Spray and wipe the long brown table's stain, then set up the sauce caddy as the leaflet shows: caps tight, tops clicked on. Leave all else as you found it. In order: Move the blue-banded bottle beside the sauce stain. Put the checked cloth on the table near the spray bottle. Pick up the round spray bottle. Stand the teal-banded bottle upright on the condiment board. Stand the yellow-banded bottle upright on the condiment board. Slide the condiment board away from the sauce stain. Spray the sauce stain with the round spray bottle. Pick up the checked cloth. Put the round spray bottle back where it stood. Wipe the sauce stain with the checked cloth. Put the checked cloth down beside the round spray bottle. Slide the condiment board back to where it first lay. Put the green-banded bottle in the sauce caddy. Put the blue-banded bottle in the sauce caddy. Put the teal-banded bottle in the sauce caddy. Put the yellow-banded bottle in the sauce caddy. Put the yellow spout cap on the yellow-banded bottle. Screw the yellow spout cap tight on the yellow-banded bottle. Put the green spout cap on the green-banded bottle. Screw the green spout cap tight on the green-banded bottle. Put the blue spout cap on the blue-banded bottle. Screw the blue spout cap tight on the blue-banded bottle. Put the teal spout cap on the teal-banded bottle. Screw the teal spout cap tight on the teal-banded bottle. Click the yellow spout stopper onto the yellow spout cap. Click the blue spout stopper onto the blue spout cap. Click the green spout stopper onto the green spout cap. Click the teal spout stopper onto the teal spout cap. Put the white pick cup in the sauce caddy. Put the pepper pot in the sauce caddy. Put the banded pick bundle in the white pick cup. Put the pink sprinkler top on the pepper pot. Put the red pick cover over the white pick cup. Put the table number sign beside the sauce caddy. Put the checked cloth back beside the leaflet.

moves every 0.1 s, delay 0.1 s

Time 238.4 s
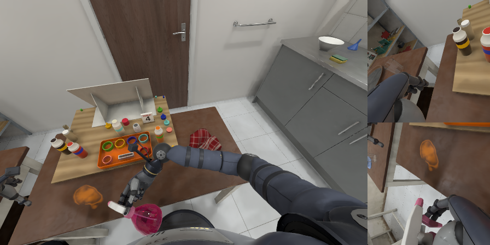C550 R449633270473507404442579522047t515517624i523578625m506581625r490543556l478542551e557614298 L348637283500600500581500441096t515513623i521394624m504394625r487393622l473398604e397607194

hold
hold
hold
R521497510502505503500 L521500506500503500500t500498500i500501500m500502500r500501499l500501501
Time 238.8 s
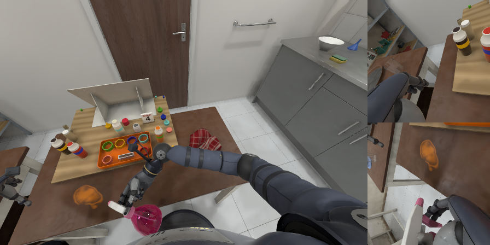C550 R449633270473507404442579522047t515517624i523578625m506581625r490543556l478542551e557614298 L348637283500600500581500441096t515513623i521394624m504394625r487393622l472395602e397607194

R542496520505510507500 L543500512500507500500t500497501i500503501m500503500r500503499l500502501
R554496525507512508500 L554498514500508500500l500502501
R554495524507511508500 L554497514500508500500t500497501i500501500m500503500r500503500
R551495524507511508500 L551499514500509500500l500501501
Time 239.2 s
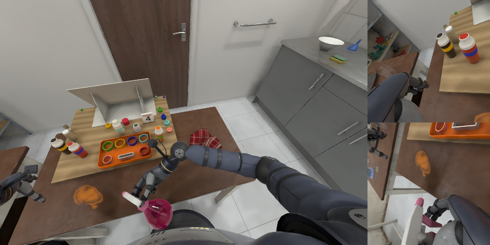C550 R462632277461510408439572534047t515517624i523578625m506581625r490543556l478542551e575614294 L363637287500600500576500435096t515510624i521399626m504396625r487396621l472398603e399609194

R548496524507512508500 L549501513500509500500t500497500i500500499m500503500r500503500e502505505
R548496523507512508500 L549501514500508500500t500495501i500496499m500501500l500502501e501506508
R550496523507511509500 L551500514500508499500t500489502i500499500m500503501r500503500l500503502
R551497523506511509500 L552499514500508499500t500499500i500498499m500503500
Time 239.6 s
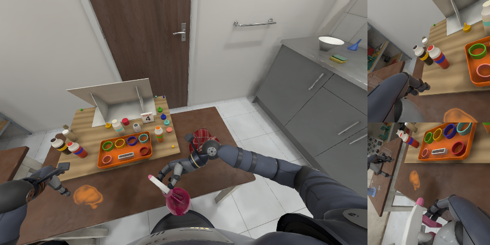C550 R483631288444514418439560552047t516517625i523578625m506581625r490543556l478542551e601609283 L385637293499600500567501426090t515506624i521402627m504399625r487399621l472399604e401612196

R550498523506511508500 L551500514500508500500t500500499i500500499m500504500r500503500
R549499521506511507500 L550500515500508500500i500499499l500501501
R548500520505510507500 L550501515500509499500t500499499m500502500r500503500l500501501
R549501519505509507500 L551500516500508499500t500499500i500496498
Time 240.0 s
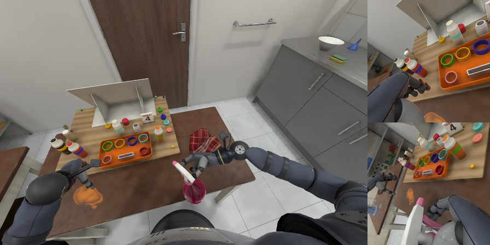C550 R504630298430514430442546568047t516517625i523578625m506581625r490543556l478542551e617600269 L406637299499600501558501419084t515503624i521405627m504403625r487402621l472402606e403617205

R549502518505509506500t504527493m500492499e518483475 L550501517499508499500t500498500i500498498m500502500r500502500l500502501e512517534
R548503517505508506500e515485478 L550501518500508499500t500491501i500495499m500502500e515517535
R547503517505508506500e510489480 L549502518500508500500t500498500i500495498m500502500r500502500e520516534
R547504516504508506500e507492482 L549501518500508500500i500501499e525515534
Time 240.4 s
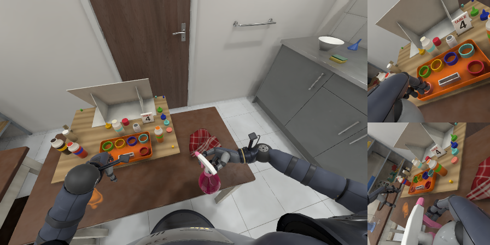C550 R525630306420513442448535578047t516517624i523578625m506581625r490543556l478542551e625593257 L428637306500600500548500412080t515499624i521403626m504405625r487405621l472405607e408625218

R547504515504507506500 L549501519500507499500i500506500m500502500l500501500e527513534
R547505515504507506500e499505482 L549502520500507499500t500497500i500499499
R547505515504507505500e492517478 L548503521500507500500t500489501i500498501m500504500r500501500l500501500
R547505514504507505500e486525479 L548503522500507500500t499500500i500503499m500501500
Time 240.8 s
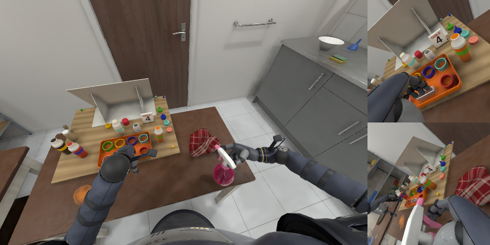C550 R545632314413509452455525586047t516517624i523578625m506581625r490543556l478542551e627591250 L449638314500600500538500408078t515498624i521404626m504407625r487406621l472406607e420631233

R547504514504507505500e483526484 L548503522500507499500t500503500i500503500r500501500
R547505515504507506500e484522494 L547503523500507499500i500501499
R543505514504507505500t503527494i499479495e485520500 L546503524500507500500t500501500
R526503509502504503500e489514502 L546504525500507500500t500501500i500503500l501502501
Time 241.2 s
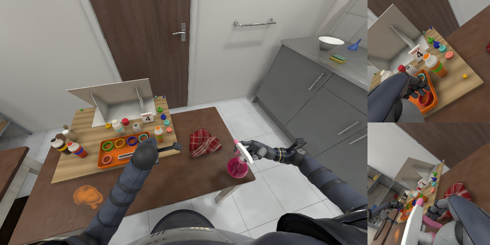C550 R565634321407505463464516592047t516517624i523578625m506581625r490543556l478542551e621601243 L469640324500600500529500404076t515497625i521405626m504408625r487407621l472406607e433632247

Re495507502 L545504526500506499500
L545504526501506499500
R498499500500500501500 L545503526501506499500l500499500e516489534
L545503526501506499500e505482544
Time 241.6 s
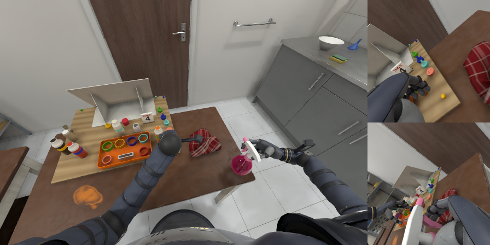C550 R572635323406503466467513593047t514517625i524577625m506581626r490543556l478542551e619604243 L489641335499600500519500402075t515498625i521408626m504408625r487407621l473408608e445630258

L545504526500506499500e503478547
L544505526500506499500e507474546
L543506525500506499500e509472543
Rt506528493m500492498 L540510523500505499500e511471538
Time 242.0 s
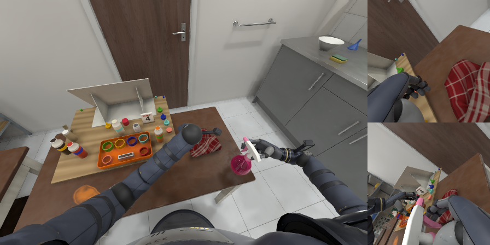C550 R572635323406503466467513593047t514517625i524577625m506581625r490543556l478542551e618604243 L509643346499600500510500401075t515498625i521408626m504408625r487407621l473406608e449621278

L536517519500504499500e512473531
L528525513e510479522
L519530507500501499500e508486513
L509521503e504493505
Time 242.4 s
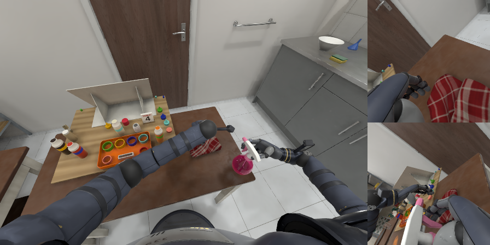C550 R572635323406503466467513593047t516517625i524577625m506580625r490543556l478542551e618604243 L524650355499600500504500400075t515498625i521408626m504408625r487407621l473406608e454610291

Le500498501
hold
hold
hold
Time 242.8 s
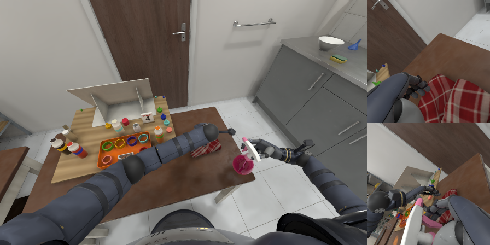C550 R572635323406503466467513593047t516517625i524577625m506580625r490543556l478542551e618604243 L527655355500600500504500400075t515498625i521408626m504408625r487407621l473406608e456608293

hold
hold
hold
hold
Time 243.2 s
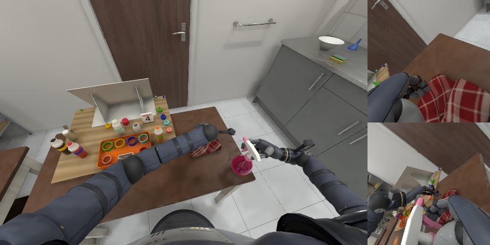C550 R572635323406503466467513593047t516517625i524577625m506580625r490543556l478542551e618604243 L527655355500600500504500400075t515498625i521408626m504408625r487407621l473406608e455608293

hold
hold
hold
hold
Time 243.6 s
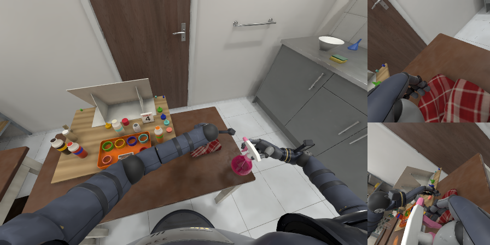C550 R572635323406503466467513593047t516517625i524577625m506580625r490543556l478542551e618604243 L527655355500600500504500400075t515498625i521408626m504408625r487407621l473406608e455608293

hold
hold
hold
hold
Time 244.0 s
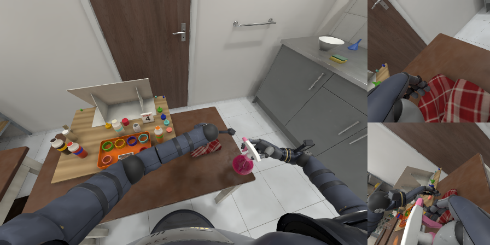C550 R572635323406503466467513593047t516517625i524577625m506580625r490543556l478542551e618604243 L527655355500600500504500400075t515498625i521408626m504408625r487407621l473406608e455608293

hold
hold
hold
Rt503528493m500493499
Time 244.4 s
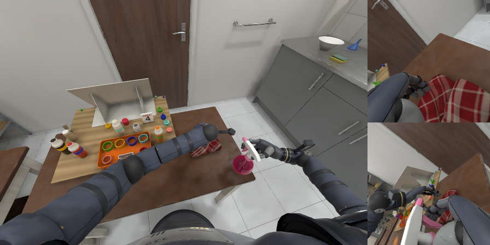C550 R572635323406503466467513593047t516517625i524577625m506580625r490543556l478542551e618604243 L527655355500600500504500400075t515498625i521408626m504408625r487407621l473406608e455608293

hold
hold
hold
hold
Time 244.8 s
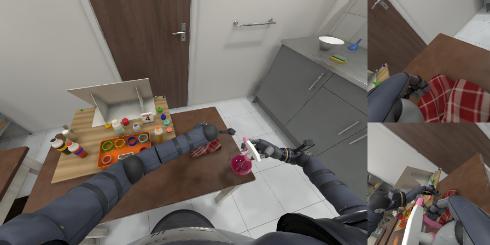C550 R572635323406503466467513593047t515517624i524577625m506581625r490543556l478542551e618604243 L527655355500600500504500400075t515498625i521408626m504408625r487407621l473406608e455608293

hold
hold
hold
hold
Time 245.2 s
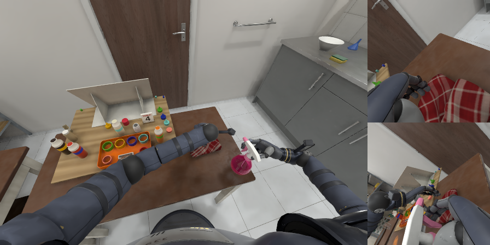C550 R572635323406503466467513593047t514517624i524577625m506581625r490543556l478542551e618604243 L527655355500600500504500400075t515498625i521408626m504408625r487407621l473406608e455608293

Rt506528493
hold
hold
hold
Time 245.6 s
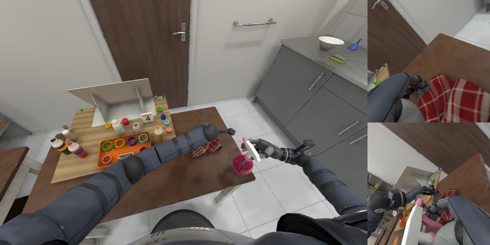C550 R572635323406503466467513593047t515517624i524577625m506581625r490543556l478542551e618604243 L527655355500600500504500400075t515498625i521408626m504408625r487407621l473406608e455608293

hold
L502509502501497500500i500499500r500501500l500501500e504496502
L504519505501495500500t500495500i500502500m500502500r500502500e510493504
L505522506500495500500t500499500m500501500e512492505
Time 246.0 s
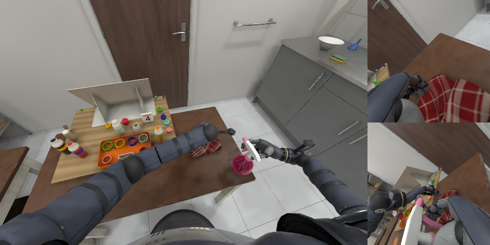C550 R572635323406503466467513593047t516517624i524577625m506581625r490543556l478542551e618604243 L527657356500600500506500400075t515498625i521407626m504408625r487407621l473407608e456607293

L504521504500496500500t500494500i500503500m500502500r500505500l500502501e511492504
L502518503500497499500t500501500i500501500m499500500r500501500e507493504
L500516501r500499500l500501501e504494503
L499510500l500499500e502497502
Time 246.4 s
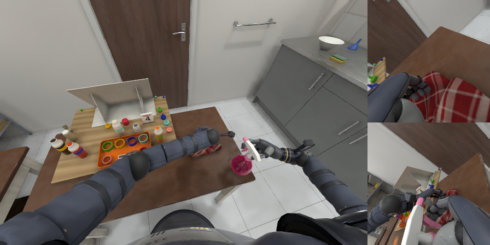C550 R572635323406503466467513593047t516517624i524577625m506581625r490543556l478542551e618604243 L529666358500600500512500401069t515494625i521410626m504410625r487411621l473409608e460604295

hold
Lm501500500
hold
Lt500501500
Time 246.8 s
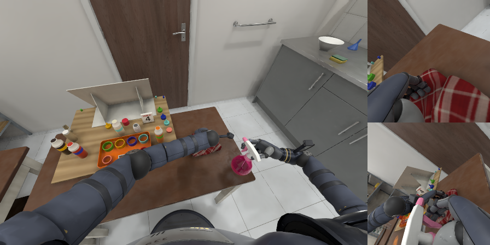C550 R572635323406502466467513593047t516517624i524577625m506581625r490543556l478542551e618605243 L529669358501600500512500401071t515496625i521410626m504410625r487409621l473408608e461603296

hold
hold
hold
hold
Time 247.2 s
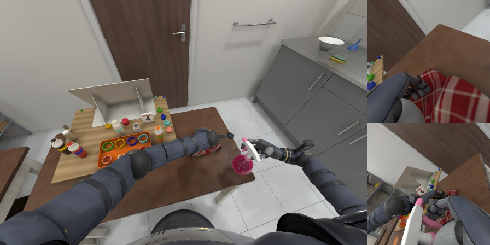C550 R572635323406503466467513593047t516517624i524577625m506580625r490543556l478542551e618605243 L529669358501600500512500401072t515497625i521410626m504410625r487409621l473408608e461603296

Lr500503500l500503501
Lt501495500i500502500m500502500r500506500l500505501
L500502500t501491500i500504500m500503500
Li500504500
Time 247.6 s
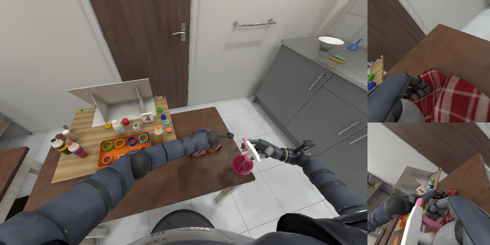C550 R572635323406503466467513593047t516517624i524577625m506581625r490543556l478542551e618605243 L529669358501600500512500401071t515496625i521410626m504410625r487412621l473411609e461603296

L500502500t500492500i500505500m500504500r500503500l500503500
L500502500t500485499i500510500m500507500r500505500l500504500
L499502499t501479497i500513499m500509499r500505500l500505500
L499502500t501480496i500513498m500510499r500507500l500506500
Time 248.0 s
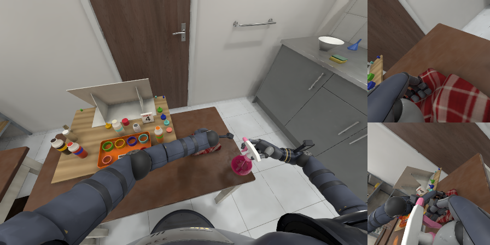C550 R572635323406503466467513593047t516517624i524577625m506581625r490543556l478542551e618605243 L529670358501600500512500401053t515485625i521417626m504415625r487417621l473416609e461604295

L499502500t501483496i500513498m500511499r500509500l500509500
L500501500t501488497i500511498m500510499r500510500l500510500
L500501500t501491498i500509499m500509499r500509500l500508500
L500501500t500493498i500507499m500507499r500507500l500507500
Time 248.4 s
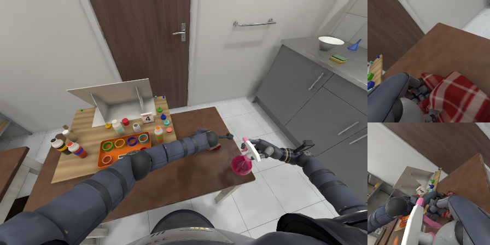C550 R572635323406503466467513593047t516517624i524577625m506581625r490543556l478542551e618605243 L529670358501600500512500401016t516463620i521434624m505429624r487427621l473426609e461604295

L500502500t500494498i500506499m500506499r500506500l500506500
L500502500t500494499i500506499m500505500r500505500l500505500
L500502499i500506499m500504500r500505500l500504500
Lt501494498i500506499m500504500l500503500
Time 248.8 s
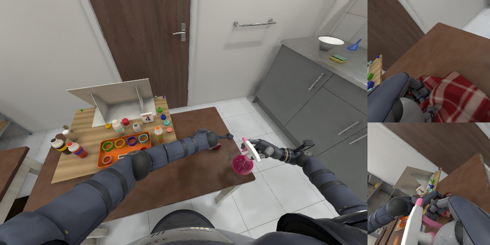C550 R572635323406503466467513593047t516517624i524577625m506580625r490543556l478542551e618605243 L529671358501600500512500401005t516458620i521439623m505436623r487436621l472434609e462604295

L499503499t501493497i500508498m500505499r500504500l500504500
Lt501492497
Lm500504499
Lt501491497i499508498m500504499r500502500l500502500
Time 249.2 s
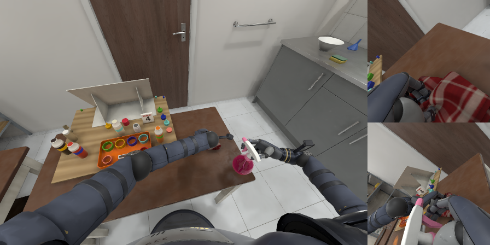C550 R572635323406503466467513593047t516517624i524577625m506580625r490543556l478542551e618605243 L529671358501600500512500401003t517458620i521440624m505439624r487440621l472439609e462604295

Lm500505499
Li500509498r500502500
L499502500t501490496m500505499r500502500l500501500
Lt501489496i500510497m500505499l500502500
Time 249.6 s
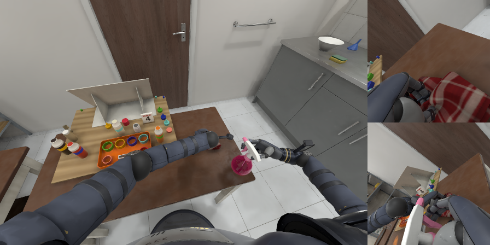C550 R572635323406503466467513593047t516517624i524577625m506581625r490543556l478542551e618605243 L529671358501600501512500401002t516458621i521440624m504440624r487442622l472440609e462604295

L499503499r500502500
Lt501488496i499510497m500505499
Lm500506498r500502500l500501500
Lt501488495i499511496
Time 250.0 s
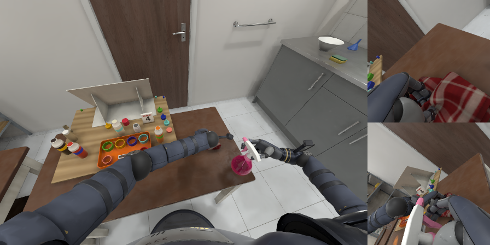C550 R572635323406503466467513593047t516517624i524577625m506581625r490543556l478542551e618605243 L529671358501600500512500401002t517458621i521441625m504441625r487444622l472442609e462604295

Lt501487495m500506498r500502500l500502500
Li500512496
hold
hold
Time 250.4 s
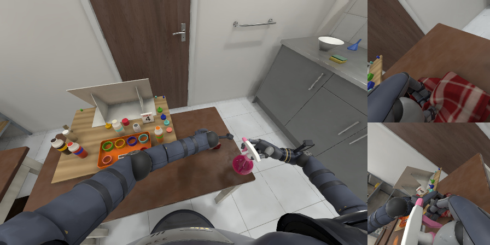C550 R572635323406503466467513593047t516517624i524577625m506580625r490543556l478542551e618605243 L529671358501600500512500401001t517458621i521441625m504442625r487446622l472444609e462604295

Lm500506498
Lr500501500
Lt501486495i499512496
Lt501486494
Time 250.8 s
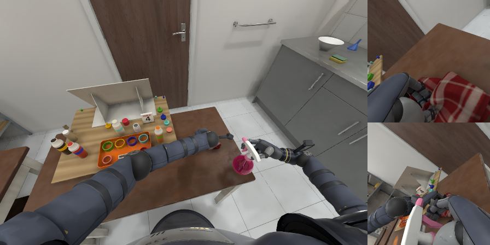C550 R572635323406503466467513593047t516517624i524577625m506580625r490543556l478542551e618605243 L529671358501600500512500401001t517458622i521441625m504442625r487446622l472444609e462604295

Li499513496m501506497l500501500
Lt501485494r500501500
hold
Lm500506498
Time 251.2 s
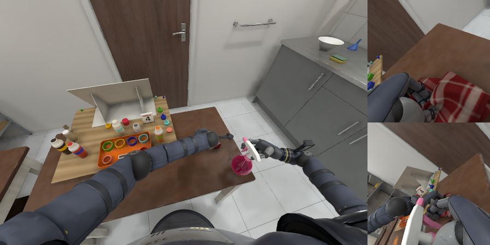C550 R572635323406503466467513593047t516517624i524577625m506581625r490543556l478542551e618605243 L529671358501600501512500401001t517458622i521441626m504442625r487446622l472445609e462604295

Lm500507498
Lr500501499
Li500514495l500501500
Lr500501500
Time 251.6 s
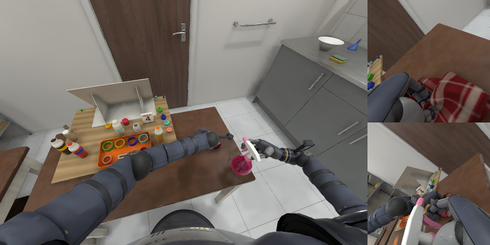C550 R572635323406503466467513593047t516517624i524577625m506581625r490543556l478542551e618605243 L529671358501600501512500401001t517458622i520441626m504443625r487447622l472445609e462604295

Lt501484493
hold
hold
hold
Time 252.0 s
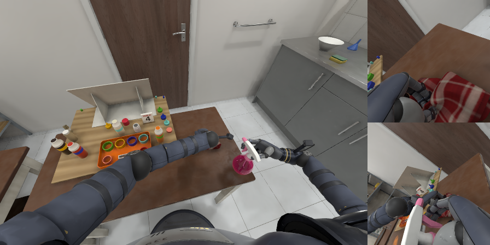C550 R572635323406503466467513593047t516517624i524577625m506580625r490543556l478542551e618605243 L529670358501600501512500401001t517458622i521441626m504443625r487448622l472446609e462604295

hold
hold
hold
hold
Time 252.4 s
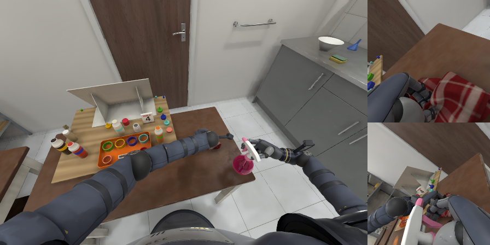C550 R572635323406503466467513593047t516517624i524577625m506580625r490543556l478542551e618605243 L529671358501600501512500401001t517458622i521441626m504443625r487448622l472446609e462604295

hold
hold
hold
hold
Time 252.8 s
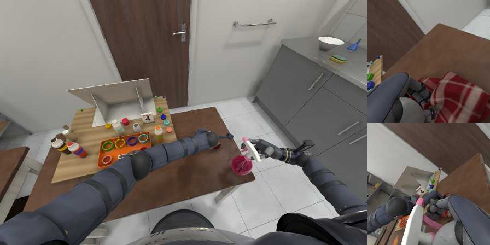C550 R572635323406503466467513593047t516517624i524577625m506580625r490543556l478542551e618605243 L529671358501600501512500401001t517458622i521441626m504443625r487448622l472446609e462604295

hold
hold
hold
hold
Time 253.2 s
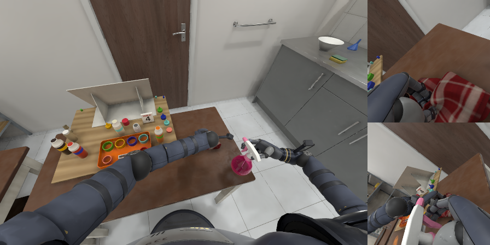C550 R572635323406503466467513593047t516517624i524577625m506581625r490543556l478542551e618605243 L529670358501600501512500401001t517458622i521441626m504443625r487448622l472446609e462604295

hold
hold
hold
hold
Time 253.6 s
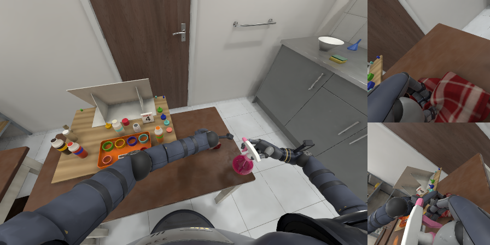C550 R572635323406503466467513593047t516517624i524577625m506580625r490543556l478542551e618605243 L529670358501600501512500401001t517458622i521441626m504443625r487448622l472446609e462604295

hold
hold
hold
hold
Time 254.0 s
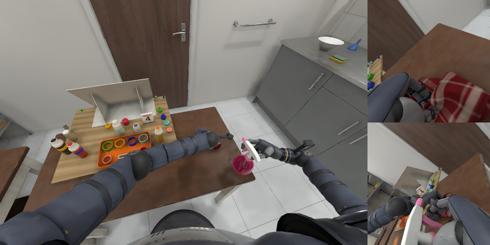C550 R572635323406503466467513593047t516517624i524577625m506580625r490543556l478542551e618605243 L529671358501600501512500401001t517458622i521441626m504443625r487448622l472446609e462604295

hold
hold
hold
hold
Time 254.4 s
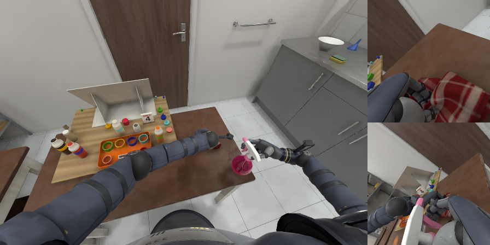C550 R572635323406503466467513593047t516517624i524577625m506581625r490543556l478542551e618605243 L529670358501600501512500401001t517458622i521441626m504443625r487448622l472446609e462604295

hold
hold
hold
hold
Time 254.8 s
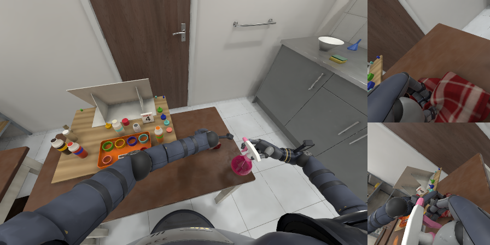C550 R572635323406503466467513593047t516517624i524577625m506581625r490543556l478542551e618605243 L529670358501600501512500401001t517458622i521441626m504443625r487448622l472446609e462604295

hold
hold
hold
hold
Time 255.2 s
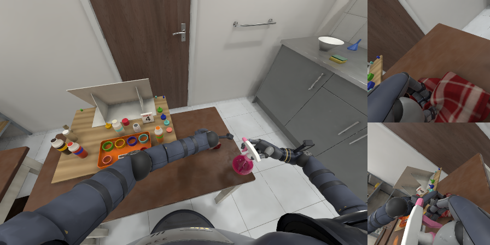C550 R572635323406503466467513593047t516517624i524577625m506580625r490543556l478542551e618605243 L529670358501600501512500401001t517458622i521441626m504443625r487448622l472446609e462604295

hold
hold
hold
hold
